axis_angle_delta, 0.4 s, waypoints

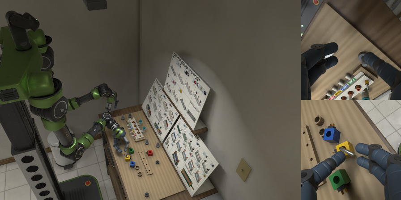R 420 -130 80, -2 -70 -71, -85 38 -35, 15, tips 0 -17 146, 12 16 147, -12 16 147. L 460 236 124, 0 -1 -100, 82 57 0, 39, tips 0 29 146, 12 -27 146, -12 -27 146. Base. Camera 172 -1090 1353, 31 70 -65, 92 -38 4

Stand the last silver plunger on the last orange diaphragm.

right position: -0.4 0.2 -1.9; rotation: -0.15 -0.04 0.99 33.4; gripper: 1.6; thumb: 0.0 0.0 0.0; index: 0.0 0.0 0.0; middle: 0.0 0.0 0.0
left position: -0.1 -0.1 0.1; gripper: 3.9; thumb: 0.0 0.0 0.0; index: 0.0 0.0 0.0; middle: 0.0 0.0 0.0
base: 0.0 0.0 0.0
